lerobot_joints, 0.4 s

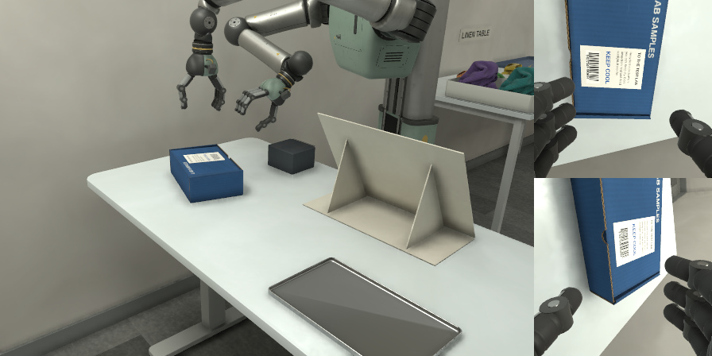R joints 77 24 -126 138 54 -102 67, 431 -31 941, 72 8 -69, 69 8 72, 69, tips 0 -44 145, 23 43 147, 0 42 147, -23 43 147. L joints 111 2 -114 76 -72 22 -12, 593 -7 1002, 7 1 -100, 99 8 7, 79, tips 0 49 145, 23 -48 147, 0 -48 147, -23 -48 147. Torso joints 744. Base. Camera 837 1413 1361, -28 -88 -38, -95 30 2
{"right_j1.pos": 77.5, "right_j2.pos": 23.7, "right_j3.pos": -126.2, "right_j4.pos": 137.9, "right_j5.pos": 53.7, "right_j6.pos": -102.2, "right_j7.pos": 66.7, "right_grip.pos": 55, "right_thumb_x.pos": 0.0, "right_thumb_y.pos": -44.4, "right_thumb_z.pos": 145.1, "right_index_x.pos": 23.0, "right_index_y.pos": 42.6, "right_index_z.pos": 146.7, "right_middle_x.pos": 0.0, "right_middle_y.pos": 42.4, "right_middle_z.pos": 146.8, "right_ring_x.pos": -23.0, "right_ring_y.pos": 42.7, "right_ring_z.pos": 146.6, "left_j1.pos": 110.8, "left_j2.pos": 1.9, "left_j3.pos": -114.4, "left_j4.pos": 75.8, "left_j5.pos": -71.5, "left_j6.pos": 21.6, "left_j7.pos": -11.5, "left_grip.pos": 63, "left_thumb_x.pos": 0.0, "left_thumb_y.pos": 49.4, "left_thumb_z.pos": 145.1, "left_index_x.pos": 23.0, "left_index_y.pos": -47.6, "left_index_z.pos": 146.7, "left_middle_x.pos": 0.0, "left_middle_y.pos": -47.7, "left_middle_z.pos": 146.6, "left_ring_x.pos": -23.0, "left_ring_y.pos": -47.6, "left_ring_z.pos": 146.7, "t1.pos": 743.6, "forward.pos": 0.0, "left.pos": 0.0, "turn_left.pos": 0.0}

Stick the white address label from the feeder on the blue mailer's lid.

{"done": true}
